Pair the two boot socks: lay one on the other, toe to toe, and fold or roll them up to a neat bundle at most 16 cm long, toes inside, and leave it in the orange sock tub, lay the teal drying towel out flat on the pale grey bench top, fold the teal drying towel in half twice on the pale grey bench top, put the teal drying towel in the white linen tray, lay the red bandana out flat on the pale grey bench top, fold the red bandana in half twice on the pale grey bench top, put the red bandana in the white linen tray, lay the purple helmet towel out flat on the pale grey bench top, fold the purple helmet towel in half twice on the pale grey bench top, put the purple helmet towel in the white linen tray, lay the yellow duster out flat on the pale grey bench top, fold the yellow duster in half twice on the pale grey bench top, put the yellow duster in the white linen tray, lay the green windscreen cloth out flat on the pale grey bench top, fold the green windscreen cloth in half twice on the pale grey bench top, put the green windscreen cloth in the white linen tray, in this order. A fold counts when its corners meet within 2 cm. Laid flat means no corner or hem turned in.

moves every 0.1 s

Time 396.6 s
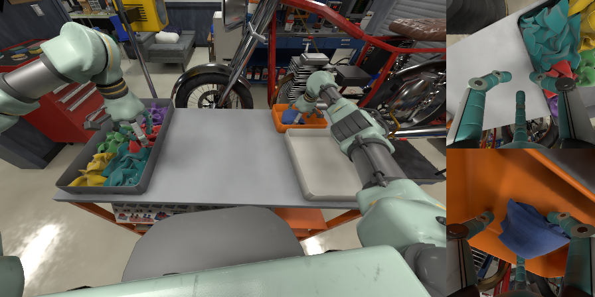C550 R599627412508594532400507504099t500442647i550529647m450529646e588570322 L433586335500600500401500489036t500526647i523487647m477487647e379545293 E493550

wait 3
R499492498
R498482497i506502500
R498468496
R498456493500500500500i498499500
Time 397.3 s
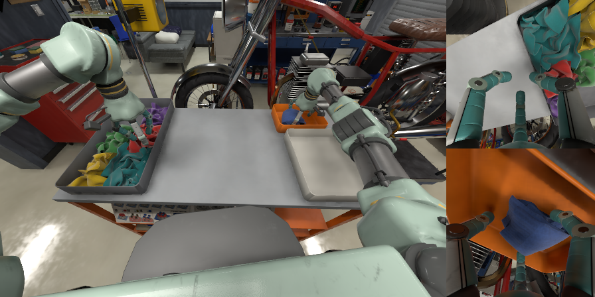C550 R598623411509594532400508504103t500442647i555531647m450529646e589569321 L433586335500600500401500489036t500526647i523487647m477487647e379545293 E493550

R497451488498499501500i495498500
R495451482495498501500
R490457474492498501500
R486462468491497501500
